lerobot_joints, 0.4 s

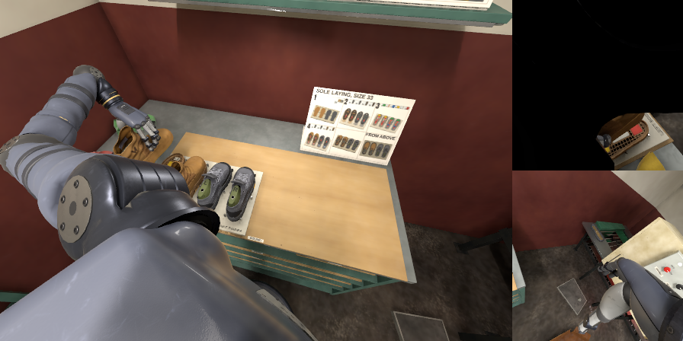R joints 69 91 -44 127 73 -91 57, 422 -421 450, 0 0 -100, 91 -42 0, 96, tips 15 -12 123, 21 106 124, 4 106 125, -13 107 122, -28 104 102. L joints -53 64 66 61 104 -114 -102, 152 667 252, -18 -11 -98, -49 87 -1, 62, tips 16 -13 124, 21 -91 128, 4 -91 126, -13 -88 122, -28 -91 109. Torso joints 885. Base. Head 45 53. Camera 101 53 727, 42 42 -80, 70 -71 0
{"right_j1.pos": 68.6, "right_j2.pos": 91.3, "right_j3.pos": -43.7, "right_j4.pos": 126.6, "right_j5.pos": 73.2, "right_j6.pos": -90.7, "right_j7.pos": 57.4, "right_grip.pos": 100, "right_thumb_x.pos": 15.0, "right_thumb_y.pos": -12.0, "right_thumb_z.pos": 123.1, "right_index_x.pos": 21.1, "right_index_y.pos": 105.7, "right_index_z.pos": 124.2, "right_middle_x.pos": 4.0, "right_middle_y.pos": 106.2, "right_middle_z.pos": 125.3, "right_ring_x.pos": -12.5, "right_ring_y.pos": 106.7, "right_ring_z.pos": 121.6, "right_little_x.pos": -28.1, "right_little_y.pos": 104.4, "right_little_z.pos": 102.2, "left_j1.pos": -52.6, "left_j2.pos": 63.9, "left_j3.pos": 65.7, "left_j4.pos": 60.9, "left_j5.pos": 104.2, "left_j6.pos": -113.7, "left_j7.pos": -101.6, "left_grip.pos": 65, "left_thumb_x.pos": 15.6, "left_thumb_y.pos": -13.1, "left_thumb_z.pos": 124.4, "left_index_x.pos": 20.8, "left_index_y.pos": -90.7, "left_index_z.pos": 128.1, "left_middle_x.pos": 4.3, "left_middle_y.pos": -90.5, "left_middle_z.pos": 125.8, "left_ring_x.pos": -12.6, "left_ring_y.pos": -88.0, "left_ring_z.pos": 121.7, "left_little_x.pos": -27.7, "left_little_y.pos": -90.7, "left_little_z.pos": 108.7, "t1.pos": 884.7, "forward.pos": 0.0, "left.pos": 0.0, "turn_left.pos": 0.0, "pan.pos": 44.7, "tilt.pos": 53.4}

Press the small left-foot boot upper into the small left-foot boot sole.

{"right_j1.pos": 68.5, "right_j2.pos": 91.6, "right_j3.pos": -43.8, "right_j4.pos": 126.6, "right_j5.pos": 73.3, "right_j6.pos": -90.3, "right_j7.pos": 57.3, "right_grip.pos": 100, "right_thumb_x.pos": 14.9, "right_thumb_y.pos": -11.9, "right_thumb_z.pos": 123.1, "right_index_x.pos": 21.1, "right_index_y.pos": 105.6, "right_index_z.pos": 124.3, "right_middle_x.pos": 3.9, "right_middle_y.pos": 106.2, "right_middle_z.pos": 125.3, "right_ring_x.pos": -12.6, "right_ring_y.pos": 106.7, "right_ring_z.pos": 121.6, "right_little_x.pos": -28.2, "right_little_y.pos": 104.3, "right_little_z.pos": 102.2, "left_j1.pos": -44.2, "left_j2.pos": 63.6, "left_j3.pos": 48.1, "left_j4.pos": 52.6, "left_j5.pos": 103.4, "left_j6.pos": -105.4, "left_j7.pos": -110.9, "left_grip.pos": 49, "left_thumb_x.pos": 15.6, "left_thumb_y.pos": -48.1, "left_thumb_z.pos": 115.4, "left_index_x.pos": 20.8, "left_index_y.pos": -78.7, "left_index_z.pos": 127.1, "left_middle_x.pos": 4.3, "left_middle_y.pos": -68.6, "left_middle_z.pos": 122.8, "left_ring_x.pos": -12.2, "left_ring_y.pos": -84.1, "left_ring_z.pos": 121.6, "left_little_x.pos": -27.7, "left_little_y.pos": -86.7, "left_little_z.pos": 108.7, "t1.pos": 885.2, "forward.pos": 0.0, "left.pos": 0.0, "turn_left.pos": 0.0, "pan.pos": 44.7, "tilt.pos": 53.4}
